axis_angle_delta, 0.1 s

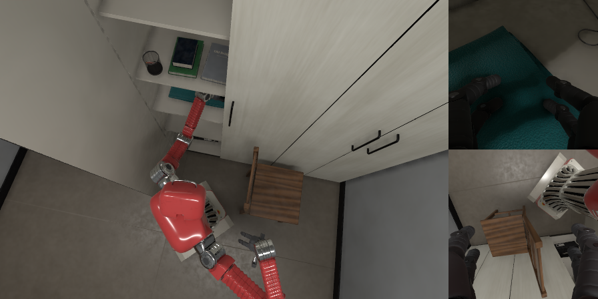R 261 -307 1126, 3 3 -100, -61 79 0, 126, tips 18 -74 147, 18 74 147, -18 74 147, -18 -74 147. L 654 564 894, 70 10 -71, 14 -99 -1, 60, tips 18 38 147, 18 -38 146, -18 -38 147, -18 38 147. Camera 152 -113 2365, 19 22 -96, 83 -55 4

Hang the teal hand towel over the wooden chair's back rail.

right position: 0.0 0.0 0.0; index: 0.0 0.0 0.0
left position: 0.1 0.0 -0.5; gripper: 6.0; index: 0.0 0.0 0.0; middle: 0.0 0.0 0.0; ring: 0.0 0.0 0.0
